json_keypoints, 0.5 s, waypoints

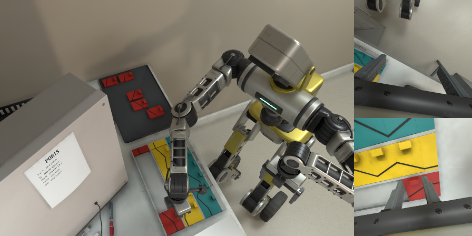R 560 -5 46, 1 0 -100, 34 94 1, 38. L 309 209 197, 0 0 -100, 0 100 0, 110. Base. Camera 872 309 1176, -42 -44 -80, -72 69 1
{"right": {"points": [558.3, -5.3, 165.6, 550.2, -32.0, 45.4, 569.7, 22.4, 45.9]}, "left": {"points": [309.1, 208.9, 316.8, 309.3, 273.8, 196.7, 309.3, 143.8, 196.8]}, "base": [0.0, 0.0, 0.000]}

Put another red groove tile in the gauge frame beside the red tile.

{"right": {"points": [515.6, -91.8, 193.3, 507.6, -118.5, 73.1, 527.0, -64.1, 73.5]}, "left": {"points": [309.1, 208.7, 316.8, 309.3, 273.6, 196.8, 309.3, 143.6, 196.8]}}
